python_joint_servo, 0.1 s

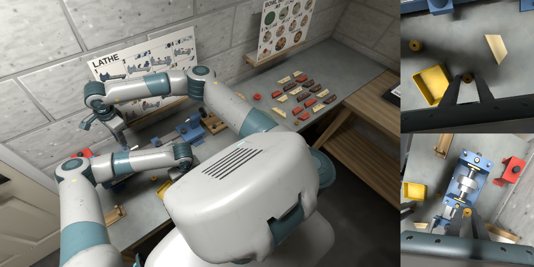R joints 86 4 -86 80 -95 93 150, 621 79 199, 0 0 -100, 96 27 0, 23. L joints 70 5 -102 114 66 -86 112, 380 -80 21, 0 0 -100, 0 -100 0, 39. Torso joints 805. Base. Camera 49 83 926, 47 -34 -82, -57 -82 1
right.servo_j([1.502, 0.073, -1.496, 1.391, -1.653, 1.626, 2.614])
right.gripper.move(0.023)
left.servo_j([1.226, 0.083, -1.784, 1.982, 1.156, -1.496, 1.949])
left.gripper.move(0.039)
torso.move(0.805)
base.move(0.000, 0.000, 0.000)

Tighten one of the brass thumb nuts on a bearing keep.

right.servo_j([1.502, 0.073, -1.496, 1.389, -1.652, 1.627, 2.616])
right.gripper.move(0.018)
